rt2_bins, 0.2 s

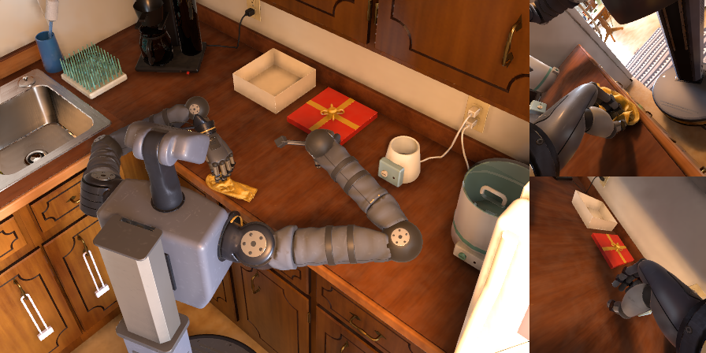R 458 -257 172, 15 3 -99, 96 24 15, 25, tips 15 27 125, 21 67 126, 4 67 125, -13 67 122, -28 69 110. L 420 63 19, -4 -6 -100, 58 81 -7, 6, tips 15 -33 125, 21 -54 125, 4 -55 125, -13 -53 122, -28 -53 109. Camera -739 -687 1381, 63 32 -71, 40 -91 -5

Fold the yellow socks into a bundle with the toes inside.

0 128 128 128 128 128 128 187 128 128 128 128 128 128 128 128 128 128 128 128 128 128 128 127 124 136 133 127 134 255 128 128 128 128 130 128 128 131 127 128 130 128 128 129 128
